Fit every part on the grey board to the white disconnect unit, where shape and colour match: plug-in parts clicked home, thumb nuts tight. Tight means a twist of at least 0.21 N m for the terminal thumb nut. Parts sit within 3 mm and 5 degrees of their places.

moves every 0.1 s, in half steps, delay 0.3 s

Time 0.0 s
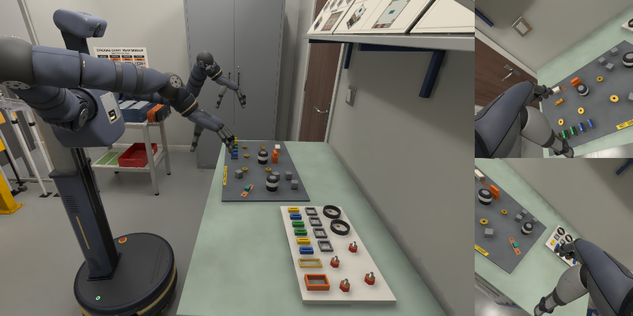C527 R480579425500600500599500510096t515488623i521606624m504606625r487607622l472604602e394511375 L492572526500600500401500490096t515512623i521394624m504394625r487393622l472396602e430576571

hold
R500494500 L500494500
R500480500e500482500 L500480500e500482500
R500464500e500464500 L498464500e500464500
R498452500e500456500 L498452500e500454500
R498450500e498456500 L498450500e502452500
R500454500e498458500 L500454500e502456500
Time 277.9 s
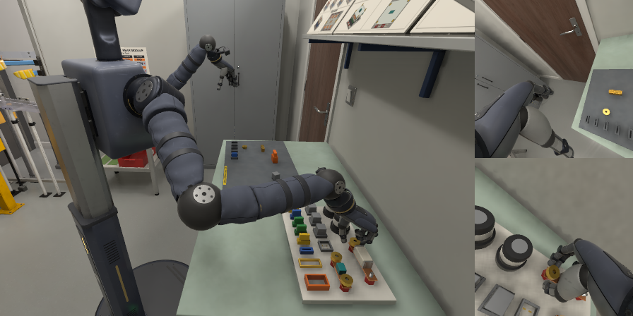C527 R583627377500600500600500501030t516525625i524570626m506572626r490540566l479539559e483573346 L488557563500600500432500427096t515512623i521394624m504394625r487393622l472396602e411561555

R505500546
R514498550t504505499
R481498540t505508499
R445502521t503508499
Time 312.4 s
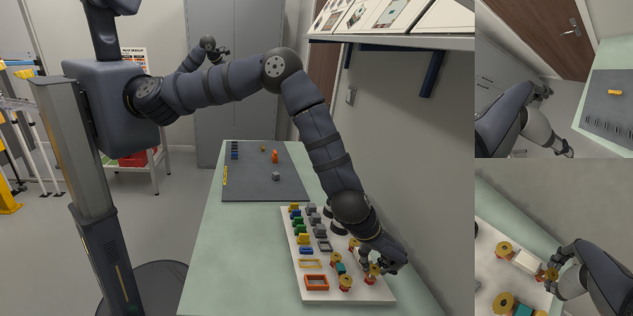C527 R584623352500600499600500500019t514530624i523563625m506565625r490543556l478542551e523516386 L488556562500600500432500427096t515512623i521394624m504394625r487393622l472396602e412561555

hold
hold
hold
R498500502
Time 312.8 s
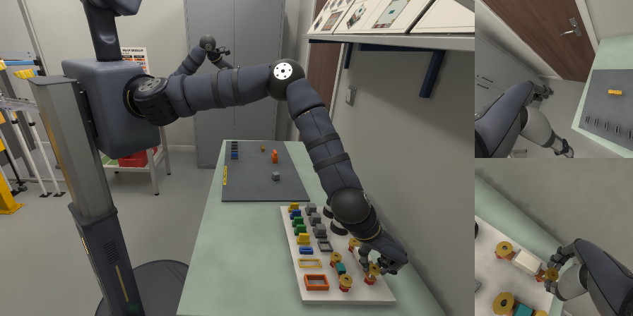C527 R584623352500600499600500500019t514530624i523563625m506565625r490543556l478542551e528522398 L488557562500600500432500427096t515512623i521394624m504394625r487393622l472396602e412561555

R499502506e496492493
R501500506
hold
hold
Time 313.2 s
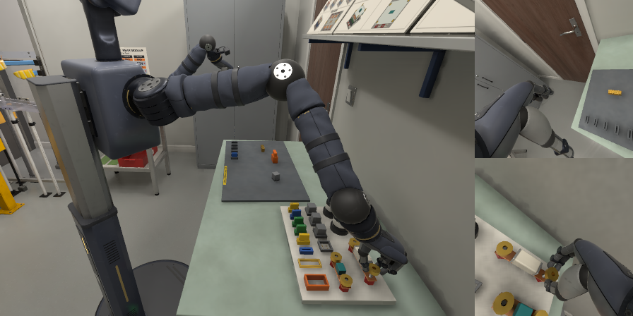C527 R584623352500600499600500500019t514530624i523563625m506565625r490543556l478542551e528522398 L488556562500600500432500427096t515512623i521394624m504394625r487393622l472396602e412561555

R500500500502500500500
Rt501511498i500497500m500492497
hold
hold
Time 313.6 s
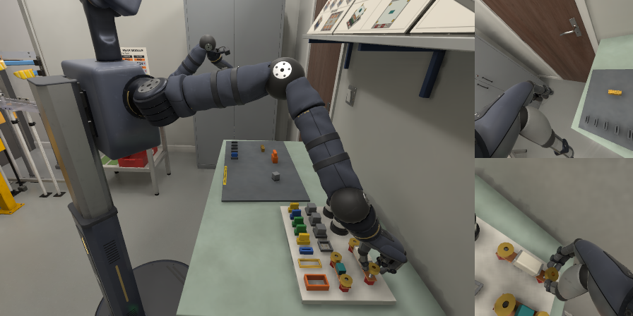C527 R584623352500600499600500500019t514530624i523563625m506565625r490543556l478542551e528521397 L488556562500600500432500427096t515512623i521394624m504394625r487393622l472396602e412561555

hold
R498502500500500498500e495492487
R498510500e493492477
R498514500e496500478
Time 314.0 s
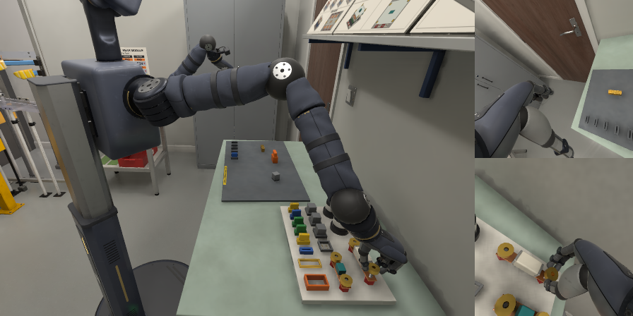C527 R584624352500600500600500500019t515530625i524563625m506565625r490543556l478542551e528522397 L488556562500600500432500427096t515512623i521394624m504394625r487393622l472396602e412561555

R500514498e497504484
R500510500e495498483
hold
hold
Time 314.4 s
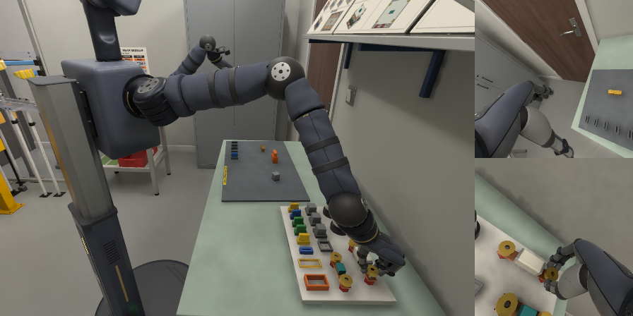C527 R584626352501600500600499500019t515530625i524563625m506565625r490543556l478542551e527521393 L488556562500600500432500427096t515512623i521394624m504394625r487393622l472396602e412561555

R500502500
hold
Rt500508498i500498499m500494498
Rt500503499i500499499m500498499
R500500500t500499500i500501500m500501500e494492491
R507498496t500498500i500502500m500502500e495496483
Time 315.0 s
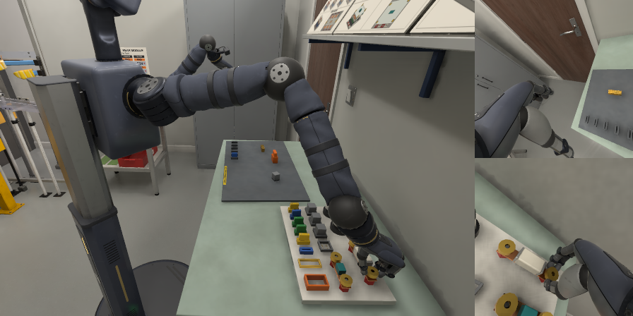C527 R584627352501600500600499500019t515530625i524563625m506565625r490543556l478542551e526521391 L488556562500600500432500427096t515512623i521394624m504394625r487393622l472396602e412561555

R515500495500500502500t500497500i500504500m500503500e494502481
R522500510t500498500i500504500m500503500e493496485
R519500523m500501500e493490485
R493500514t500504499e484478473
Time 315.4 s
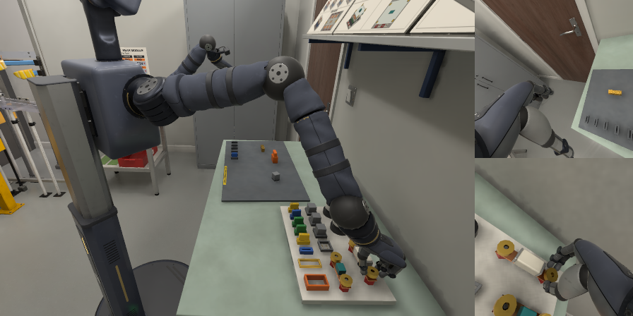C527 R585627352500600500600500500027t516524625i524565625m506567625r490543556l478542551e525520388 L487556562500600500432500427096t515512623i521394624m504394625r487393622l472396602e412561555

R465500497t501507499m500499500e482474471
R469500478i500501500
R487498464t500501500r500499502l500499501
R485500456t500499500
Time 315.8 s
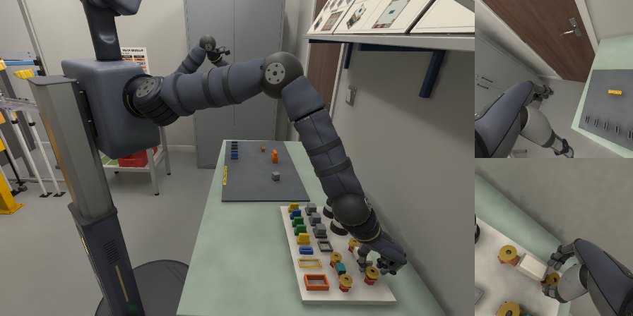C527 R585627354500600500600500500030t515523625i524568625m506568625r490543556l478542551e523518384 L488557562500600500432500427096t515512623i521394624m504394625r487393622l472396602e412561555

R485502456i499497500m500497499l500499501
R520504478i498493499m500499500r500500502l500500501
R555500499i499493499l501500502e496526478 L498498498
R536498526i500498500m500501501r500498503l501499504e487500476
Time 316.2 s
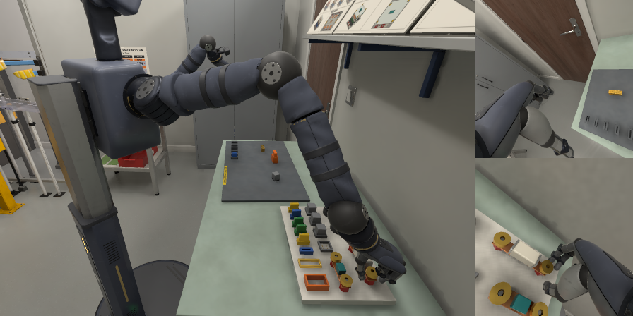C527 R581627346500600500600500500031t515525625i525574626m506568625r490542557l478541552e521518379 L488557563500600500432500427096t515512623i521394624m504394625r487393622l472396602e411561555

R498498543i500501500m500501500r500498504
R495498548t500501500l500500503
R506496542t505502500l500500503
R488496523r500500502l500500502
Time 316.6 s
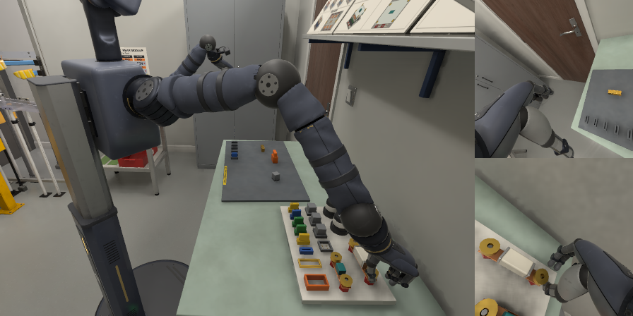C527 R587627349500600500600500500029t511523624i524568625m506568625r490540561l479540555e520519375 L488556562500600500432500427096t515512623i521394624m504394625r487393622l472396602e412561555

R467498498t506508499r500500502
R471502475
R486500462t500501500r500500502l501500501
R485502456t499499500
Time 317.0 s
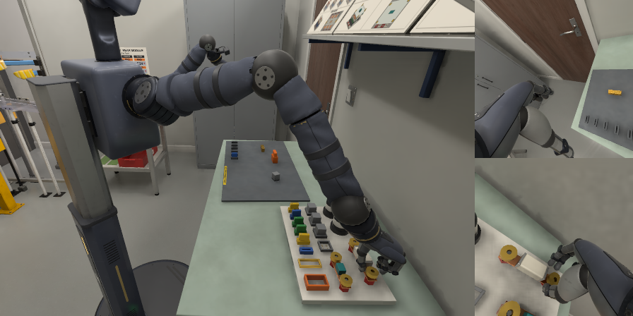C527 R584627355500600500600500500030t515523625i524569625m506568625r490540563l478540558e519517375 L488556562500600500432500427096t515512623i521394624m504394625r487393622l472396602e412561555

R485502456l500499501
R519502474t499499500i499494499
R555500501i499493499
R536498530i500499500
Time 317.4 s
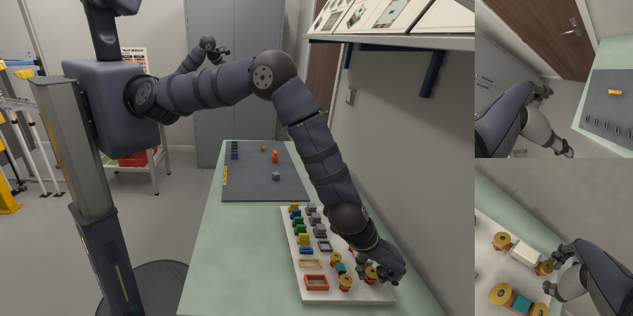C527 R581627347500600500600500500031t516526624i524574626m506569625r490540565l479540559e518516373 L488556562500600500432500427096t515512623i521394624m504394625r487393622l472396602e412561555

R497500545
R495498546e497480505
R504496542t505501500
R488498523t507505500
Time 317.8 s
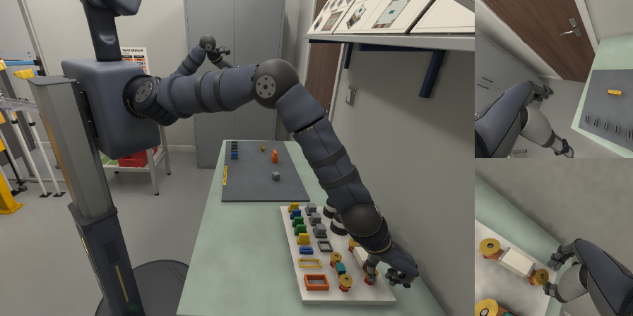C527 R587627348499600500600501500028t512525624i523567625m506569625r490540566l478539559e519520373 L488556562500600500432500427096t515512623i521394624m504394625r487393622l472396602e412561555

R467500498t507508499
R471502475
R486500462t500501500
R485500456t498499500
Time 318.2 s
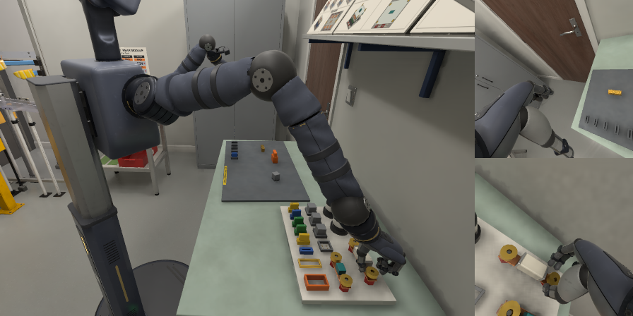C527 R584627354500600500600500500030t515524624i524568625m506569625r490540566l478539559e518517373 L488556562500600500432500427096t515512623i521394624m504394625r487393622l472396602e412561555

R485500456
R520502476i499494499
R555500501i499494499
R536500530i500499500
